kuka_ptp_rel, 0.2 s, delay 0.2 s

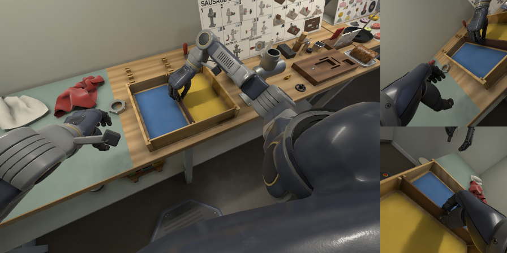R joints 39 62 -60 61 93 -93 -81, 531 -186 911, -1 10 -100, -12 99 10, 0, tips 15 39 123, 18 55 125, 4 54 124, -13 52 122, -28 52 109. L joints 43 61 -73 134 36 -99 53, 401 95 1021, 14 -4 -99, -96 26 -14, 60, tips 15 -9 124, 21 -84 125, 4 -84 125, -12 -85 121, -28 -87 109. Torso joints 580. Base. Head -25 58. Camera 96 -29 1427, 48 -22 -85, -42 -91 0

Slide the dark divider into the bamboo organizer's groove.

R: PTP_REL {A1 0.08, A2 -0.23, A3 -0.06, A4 0.05, A5 -0.13, A6 0.10, A7 -0.14}
R: SET_index({index_x 0.0, index_y -1.1, index_z -1.1})
L: PTP_REL {A1 -0.11, A2 0.04, A3 0.04, A4 0.00, A5 0.01, A6 -0.07, A7 0.07}
L: GRIP(60.0)
